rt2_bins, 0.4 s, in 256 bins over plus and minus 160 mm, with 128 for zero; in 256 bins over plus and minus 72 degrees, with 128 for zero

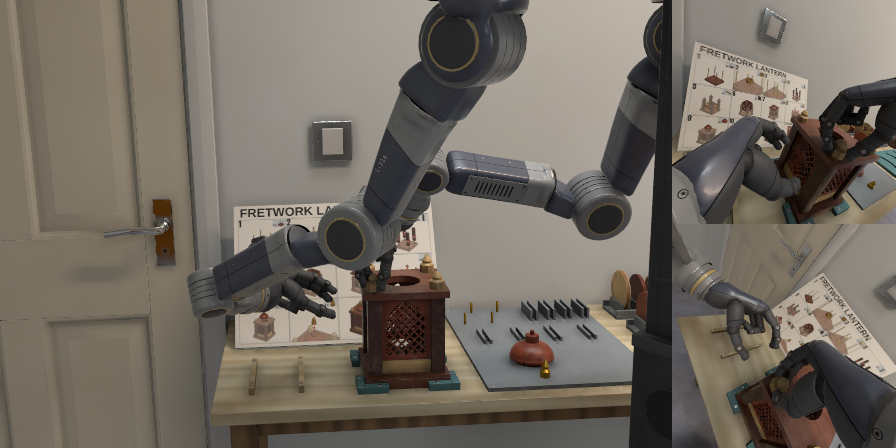R 444 106 186, 0 1 -100, 100 7 0, 17, tips 15 30 124, 24 62 125, 5 62 124, -10 42 56, -22 42 51. L 502 165 144, -35 -80 -49, -84 51 -22, 51, tips 15 -14 125, 24 -80 126, 6 -80 126, -10 -40 66, -21 -39 59. Base. Camera -662 887 581, 82 -53 -21, -54 -84 -3

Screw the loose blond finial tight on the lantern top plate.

0 128 128 128 128 128 65 248 128 128 128 128 128 128 128 128 128 128 128 128 128 128 128 128 128 128 128 128 128 119 128 128 128 128 128 128 128 128 128 128 128 128 128 128 128 128 128 128
